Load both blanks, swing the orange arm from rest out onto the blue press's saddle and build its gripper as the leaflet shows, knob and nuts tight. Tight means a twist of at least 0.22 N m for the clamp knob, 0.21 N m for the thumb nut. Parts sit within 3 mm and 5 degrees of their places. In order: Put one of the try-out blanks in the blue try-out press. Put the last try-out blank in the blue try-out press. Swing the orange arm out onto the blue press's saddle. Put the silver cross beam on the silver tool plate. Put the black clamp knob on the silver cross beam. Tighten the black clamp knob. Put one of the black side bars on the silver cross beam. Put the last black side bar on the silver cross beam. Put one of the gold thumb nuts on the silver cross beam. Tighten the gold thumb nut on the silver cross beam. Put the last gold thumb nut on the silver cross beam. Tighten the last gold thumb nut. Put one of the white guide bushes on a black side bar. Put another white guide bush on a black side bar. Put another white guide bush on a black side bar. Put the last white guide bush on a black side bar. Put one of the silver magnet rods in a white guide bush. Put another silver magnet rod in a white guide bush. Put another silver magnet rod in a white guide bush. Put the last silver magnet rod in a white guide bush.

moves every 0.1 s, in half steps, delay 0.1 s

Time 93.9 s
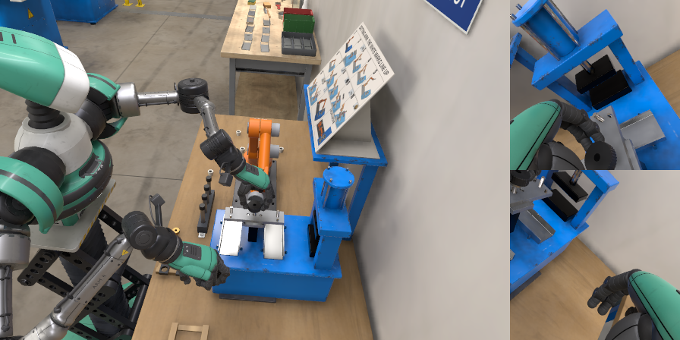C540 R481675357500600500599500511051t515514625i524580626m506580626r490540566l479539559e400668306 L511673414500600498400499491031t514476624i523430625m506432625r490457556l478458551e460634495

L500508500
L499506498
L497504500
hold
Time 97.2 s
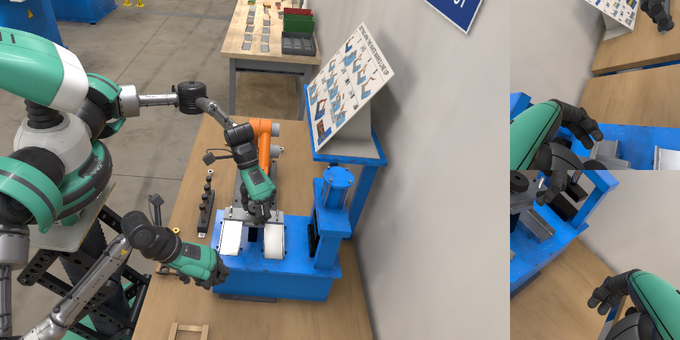C540 R481675357500600500599500511051t515514625i524580626m506580626r490540566l479539559e400668306 L511675408500600500443500582046t518486625i523425625m506426625r490459565l479460559e458641503

L535500521t494494499
L538502532e499496506
L534502537t490486499
L506502542t492485499
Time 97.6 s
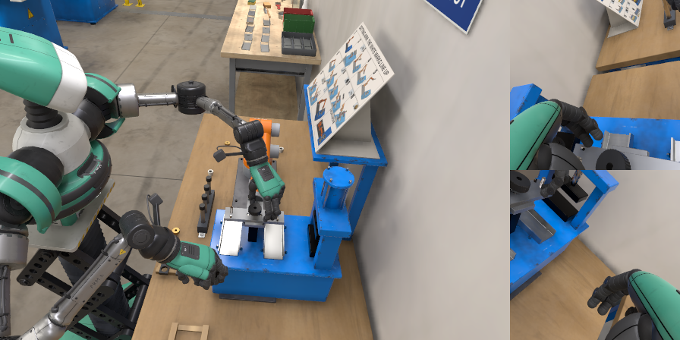C540 R481675357501600500599499511051t515514625i524580626m506580626r490540566l479539559e400668306 L517675413500600500442500582050t516488624i523424625m506424625r490459566l479460559e458641502

L470500544t498496500
L456498528t501502500
L455496503
L459500485i501503500
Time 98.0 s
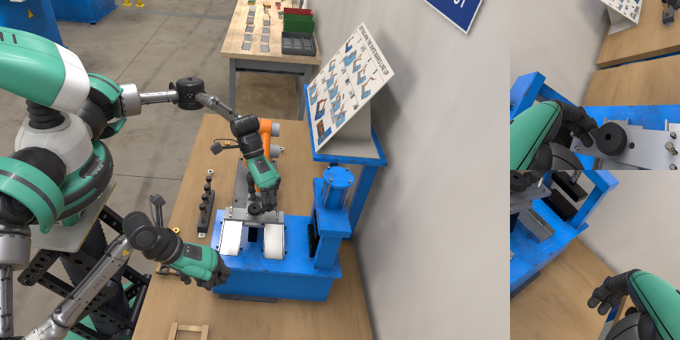C540 R481675357500600500599500511051t515514625i524580626m506580626r490540566l479539559e400668306 L513675420501600499442501582045t513481624i522418625m506424625r490459566l479460559e455641511

L458500474i501510500
L453500470t501501501i501515500
L456500470501502502500i500514500m501507500
L492500466i500507499m501510499
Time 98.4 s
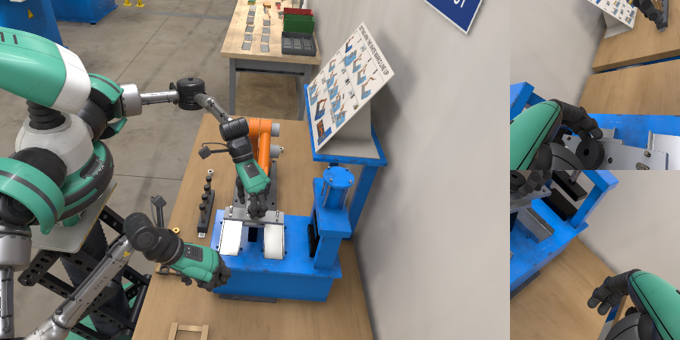C540 R482675357500600500599500511051t515514625i524580626m506580626r490540566l479539559e400668306 L505675414501600499442501582048t515483624i524425625m506416626r490459566l479460559e455641511

L533500461i500499500m501510499e521492450
L550502473i500496500m500502500e515494459
L547502493m500499500e508498477
L537500510i500497500m500497500
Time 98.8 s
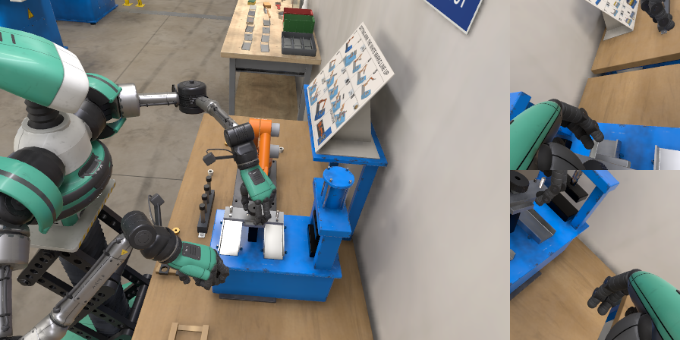C540 R481675357500600500599500511051t515514625i524580626m506580626r490540566l479539559e400668306 L511675408499600500443500582046t518487625i524426625m506426625r490459566l479460559e458640503

L534500522t495493499m500498500
L535502531t491490499i500499500
L533502535t490486499
L505502541t492485498
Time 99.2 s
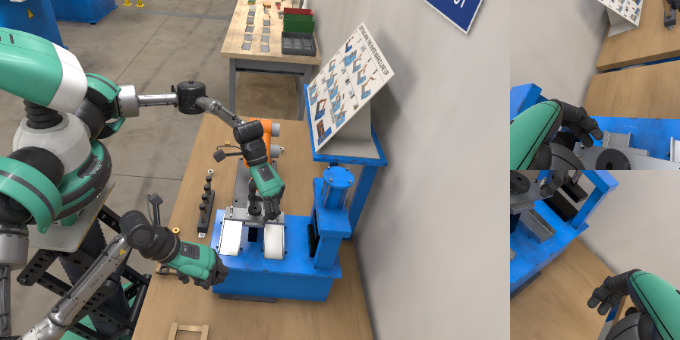C540 R481675357501600500599499511051t515514625i524580626m506580626r490540566l479539559e400668306 L517675413500600500442500582050t516488625i524423625m506424625r490459566l479460559e458640503

L473500545t498495499
L456498528t501502500
L455496503t503504501
L459500485t502504501
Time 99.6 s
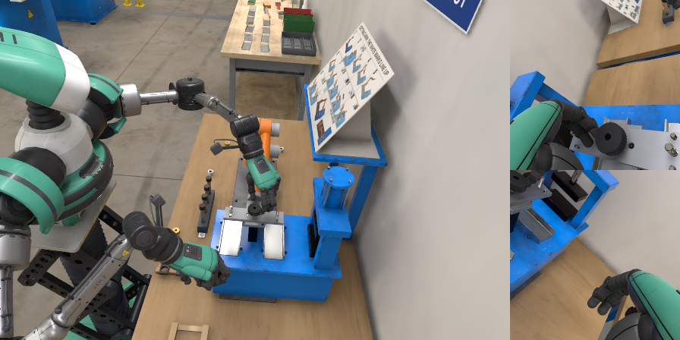C540 R481675357500600500599500511051t515514625i524580626m506580626r490540566l479539559e400668306 L513675420501600499442501581045t513480624i523417626m506424625r490459566l479460559e455641511

L459500475i501511500
L454500472i501515499e502494496
L455500469i500514499m501507499e506492488
L491500464i500508499m501511499
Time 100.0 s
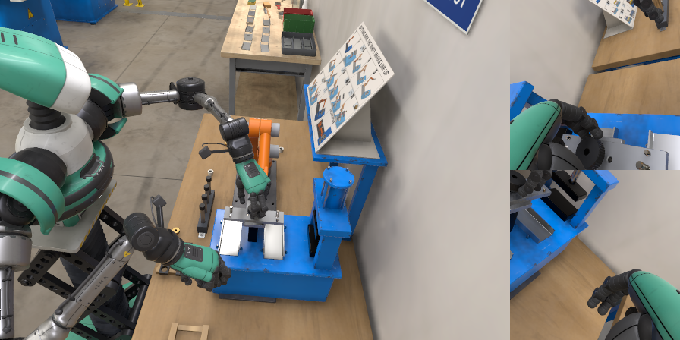C540 R482675357500600500599500511051t515514625i524580626m506580626r490540566l479539559e400668306 L505675414501600500442501582048t515483624i524425625m506416626r490459566l479460559e455641511

L533500461i500499500m501510498
L550502473i500496501m500502500
L547502493i500495501m500498500
L537500510
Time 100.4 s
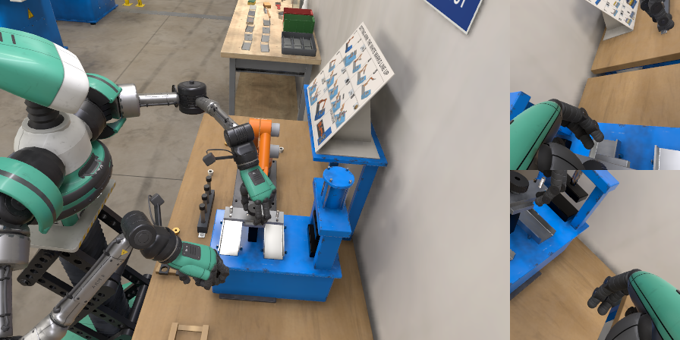C540 R481675357500600500599500511051t515514625i524580626m506580626r490540566l479539559e400668306 L511676408499600500443500582046t518487625i524425625m507426625r490459566l479460559e458640503

L534500522t495494500i500499500
L537502530t491490499
L538502532t490486499
L524502519t493485499
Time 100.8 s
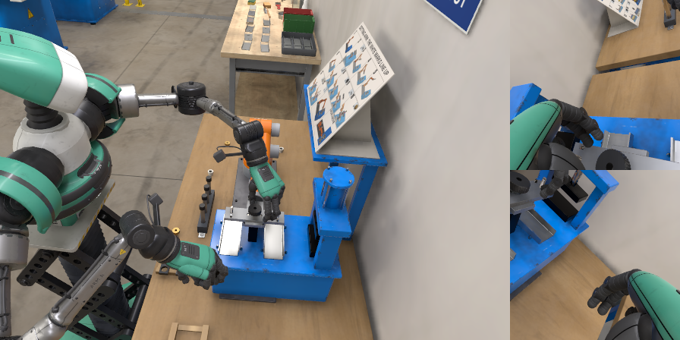C540 R481675358501600500599499511051t515514625i524580626m506580626r490540566l479539559e400668306 L517675413500600500442500582050t516488625i524424626m507424625r490459566l479460559e458641502

Lt498495500
Lt501501500
Lt503504500
hold
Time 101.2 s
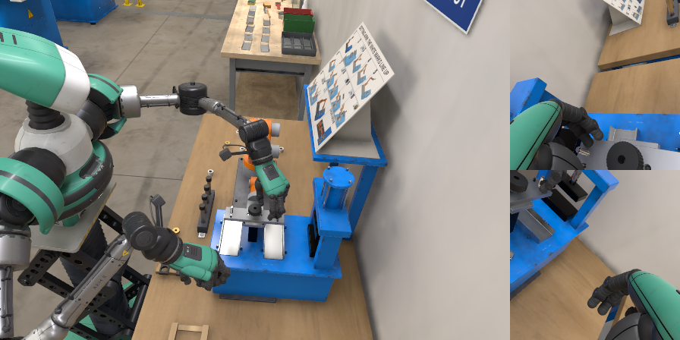C540 R481675357500600500599500511051t515514625i524580626m506580626r490540566l479539559e400668306 L519676414500600500443500582042t513480624i524424626m507424625r490459566l479460559e458641503

hold
L485502523
L464500542e481498551
L457498529e484492542
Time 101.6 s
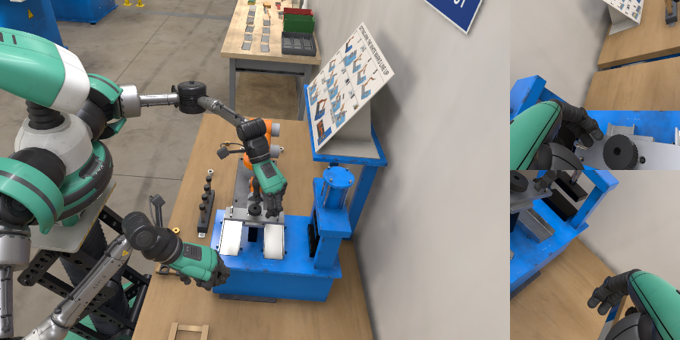C540 R482675357500600500599500511051t515514625i524580626m506580626r490540566l479539559e400668306 L517676418500600500442500582044t515482624i524424626m507424625r490459566l479460559e457642506

L459498505e493494518
L461500484501500502500
L457500475i501510499
L453500470i501514499m500501500
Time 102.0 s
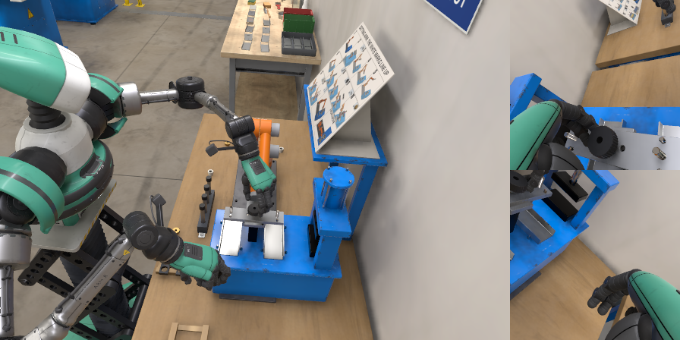C540 R482675357500600500599500511051t515514625i524580626m506580626r490540566l479539559e400668306 L510676418501600500441501581051t515482624i523414626m506420625r490459566l479460559e455641512

L455500469i500514499
L491500464i500508499m501510499
L533500461i500499501m500510499
L550502473i500496501m500502500
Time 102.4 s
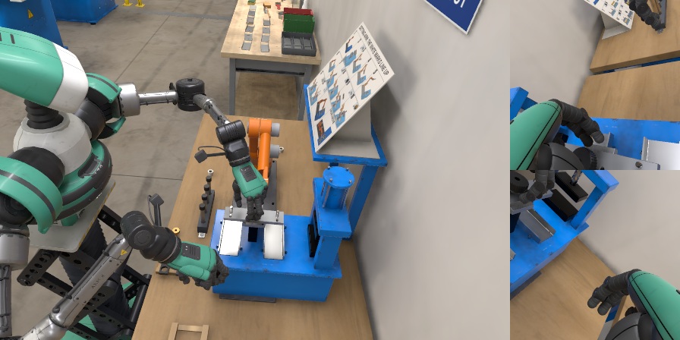C540 R481675357501600500599499511051t515514625i524580626m506580626r490540566l479539559e400668306 L506675411500600500442500582042t515483624i524429625m506424625r490459566l479460559e456641508

L547502493m500499500
L537500510i500498500
L534500522t494494500
L538502532t491490500m500499500
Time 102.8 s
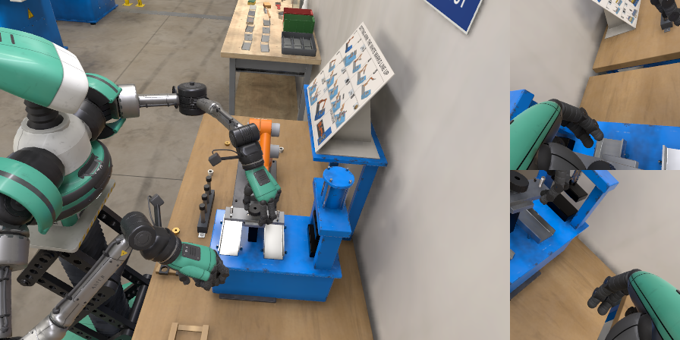C540 R481675357501600500599499511051t515514625i524580626m506580626r490540566l479539559e400668306 L513676409499600500442499582053t524492624i524424626m506424625r490459566l479460559e459641502

L534502537t490486500
L505502541t492485499
L473502545t498496500e479498555
L456498528t501502500
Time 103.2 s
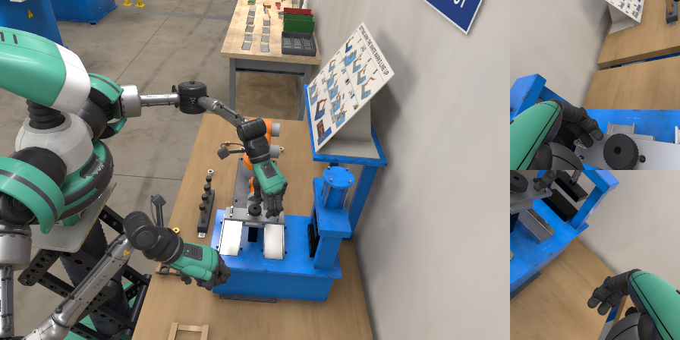C540 R482675357500600500599500511051t515514625i524580626m506580626r490540566l479539559e400668306 L517676418500600500442500582040t512479624i524424626m506424625r490459566l479460559e457642506

L455496503t503504500
L459498485
L458500474i501510499
L453500470i501515499
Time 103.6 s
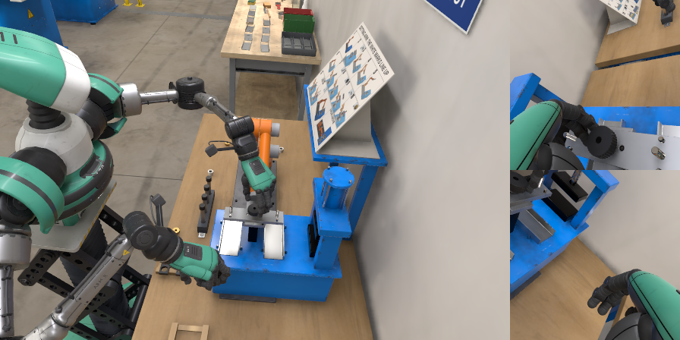C540 R482675357500600500599500511051t515514625i524580626m506580626r490540566l479539559e400668306 L510676418501600500441501581051t515482624i523413626m506420626r490459566l479460559e455641512

L455500469i500514498m501507499
L491500464i500508499m501510499
L533500461i500499501m500510499
L550500473i500496501m500502500
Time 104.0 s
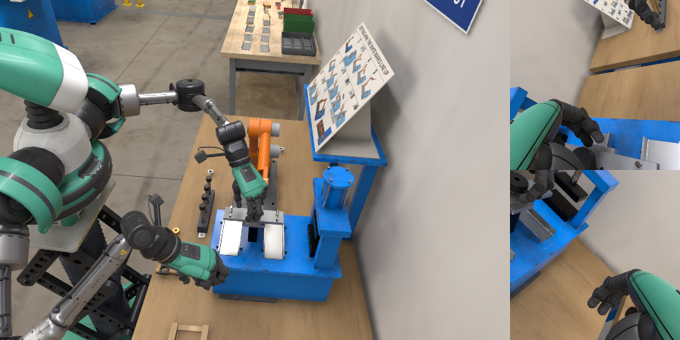C540 R481675357501600500599499511051t515514625i524580626m506580626r490540566l479539559e400668306 L506676411500600500442500582041t515482624i524429624m506424625r490459566l479460559e456641508

L547500493m500499500
L538500512i500498500
L535500524t494494500i500499500m500498500
L538500532t491490500
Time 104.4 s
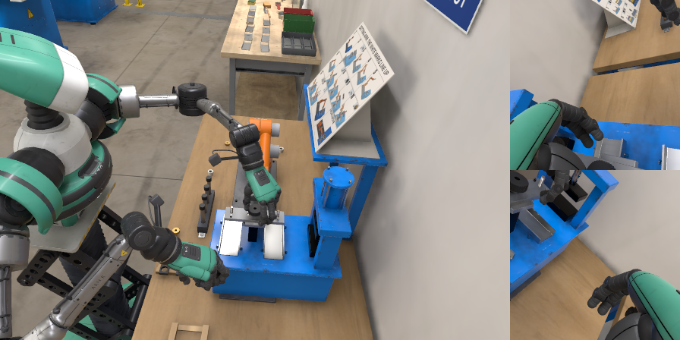C540 R481675357501600500599499511051t515514625i524580626m506580626r490540566l479539559e400668306 L513676409499600500442499582053t524492624i524424625m506424625r490459566l479460559e459641502

L534502537t490486499e495496516
L505504541t493486499
L472500543t498496499
L456498528t501502500
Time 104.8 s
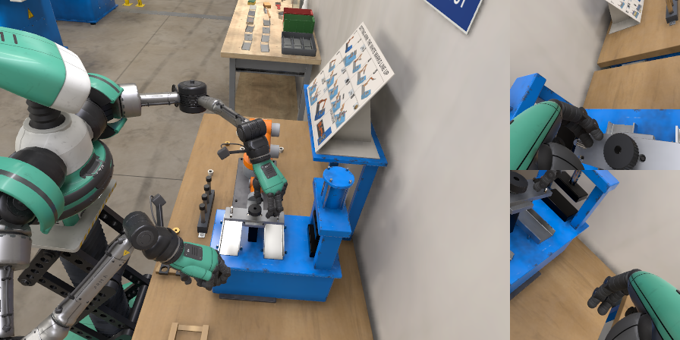C540 R482675357500600500599500511051t515514625i524580626m506580626r490540566l479539559e400668306 L517677418500600500442500582041t513479624i524424625m506424625r490459566l479460559e457641506

L456498505
L458500484t502503501
L457500472i501510499
L453500470i501514500
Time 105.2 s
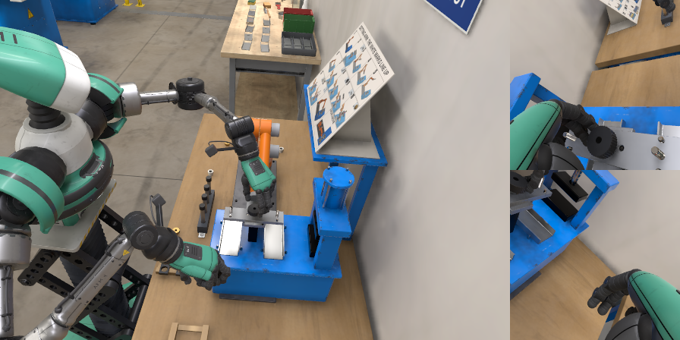C540 R482675357500600500599500511051t515514625i524580626m506580626r490540566l479539559e400668306 L510676418501600500441501581051t514482624i523413625m505420626r490459566l479460559e455642512

L456500470i500514499m501507499
L492500466i500507500m501510499
L533500461i500499500m501510499
L550502473i500496501m500502500e517492455
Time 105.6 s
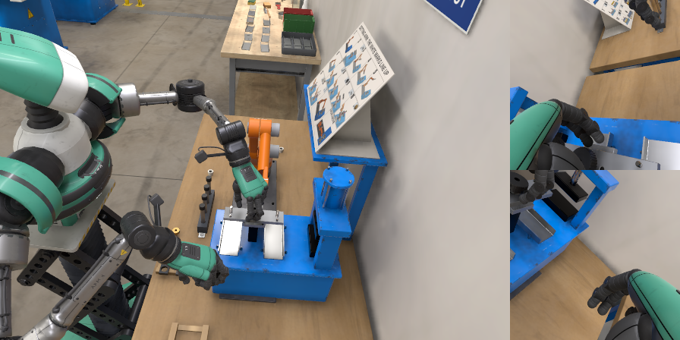C540 R481675357501600500599499511051t515514625i524580626m506580626r490540566l479539559e400668306 L506676411500600500442500582042t515483625i524428625m506424625r490459566l479460559e456642508

L547502493i500496500m500499500
L537500510
L534500522t494494499m500498500
L538500532t491490499
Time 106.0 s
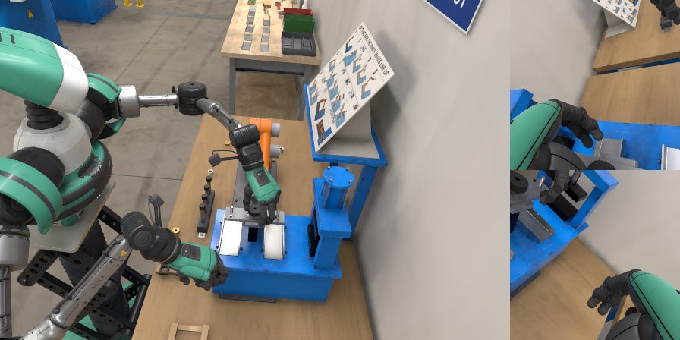C540 R481675357501600500599500511051t515514625i524580626m506580626r490540566l479539559e400668306 L513676409499600500442499582051t524491625i524424625m506425625r490459566l479460559e459641502

L538502532t490486498
L523502518t493486498
L506500505t498496499
Lt501502501
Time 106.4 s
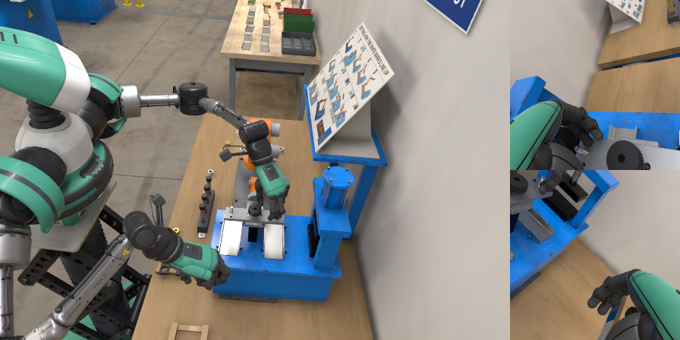C540 R482675357500600500599500511051t515514625i524580626m506580626r490540566l479539559e400668306 L520677415500600500442500582041t513479623i524424625m507424625r490459566l479460559e458641503

hold
Lt502503501
hold
L492502513
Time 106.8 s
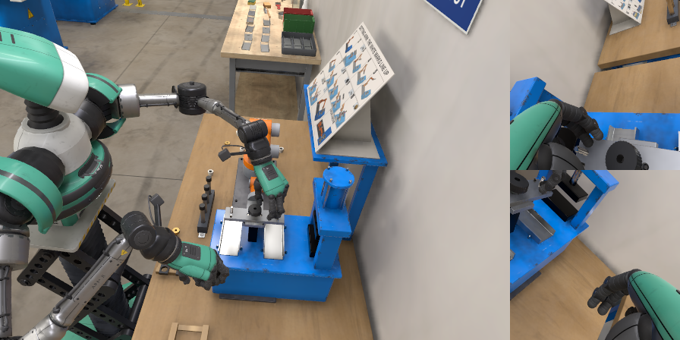C540 R481675357500600500599500511051t515514625i524580626m506580626r490540566l479539559e400668306 L519676415500600500442500582044t514482624i524424625m507424625r490459566l479460559e458641503

L473500535
L459498535
L456498515
L461500491
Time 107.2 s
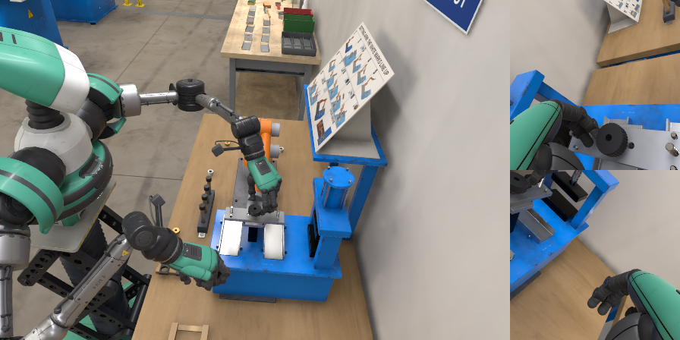C540 R481675357500600500599500511051t515514625i524580626m506580626r490540566l479539559e400668306 L514676420501600500442501581046t515482624i523420625m506424625r490459566l479460559e455642510

L459500478i501507500
L455500473i501513500e502490499
L450500469i501515500e504494492
L471500467i500512499m501509499e509498478
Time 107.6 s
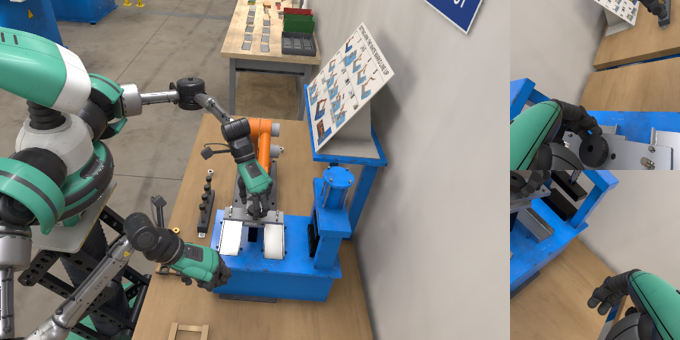C540 R482675357500600500599500511051t515514625i524580626m506580626r490540566l479539559e400668306 L507676415501600500442501581049t515483624i524422626m506415626r490459566l479460559e455641511

L516500461i500502500m501511499
L545500467i500497500
L549502482i500495500m499500500
L541500502m499498500
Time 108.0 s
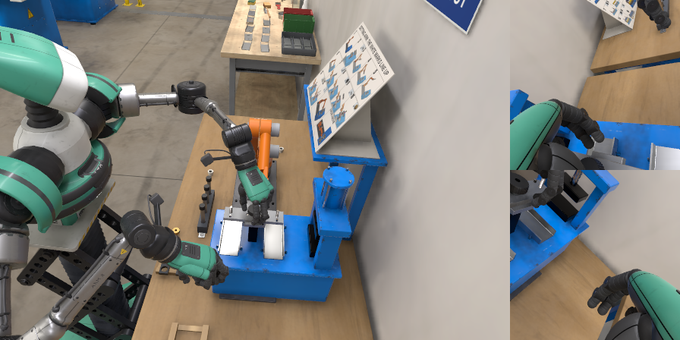C540 R481675357500600500599500511051t515514625i524580626m506580626r490540566l479539559e400668306 L510676409500600500442500582043t516484624i524426625m507426625r490459566l479460559e458641504

L535500517
L535500527t492492499
L539502533t490488499
L523502538t490484499
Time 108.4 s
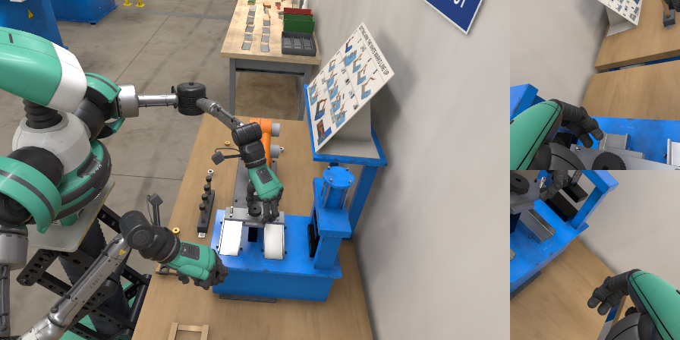C540 R480675357501600500599499511051t515514625i524580626m506580626r490540566l479539559e400668306 L516676412500600500442500581053t518491625i524424625m506424625r490459566l479460559e458641502

L486502545t496490499
L461498538t501500500
L455496516
L460498492t503504501e495492514
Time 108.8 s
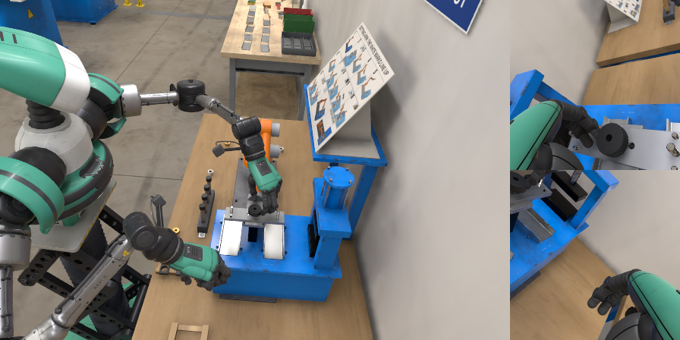C540 R482675357500600500599500511051t515514625i524580626m506580626r490540566l479539559e400668306 L514676420501600500442500581043t513480624i524420625m506424625r490459566l479460559e455642510

L459500478i501507500
L457500472i501513500
L451500471i500515500
L472500469i499511499m502509499
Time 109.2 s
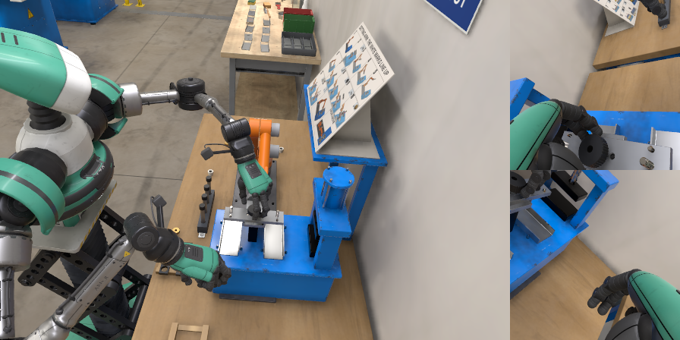C540 R482675357500600500599500511051t515514625i524580626m506580626r490540566l479539559e400668306 L507677415501600500442501581049t515483625i524422626m505416626r490459566l479460559e455641511

L513500461i500501500m502511499
L544500465i500497500m501507499
L550502483i500496500m500501500
L541500502m499498500
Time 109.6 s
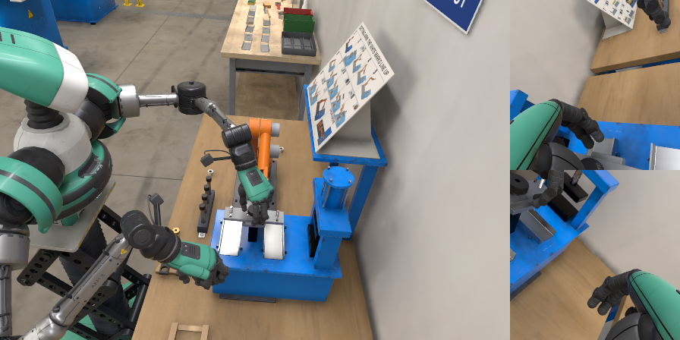C540 R481675357501600500599500511051t515514625i524580626m506580626r490540566l479539559e400668306 L510677409500600500442500582043t516484625i524426625m507427625r490459566l479460559e458641504

L535500517
L535500527t492492499i500499500m500498500
L539500533t490488499
L519502526t489484498
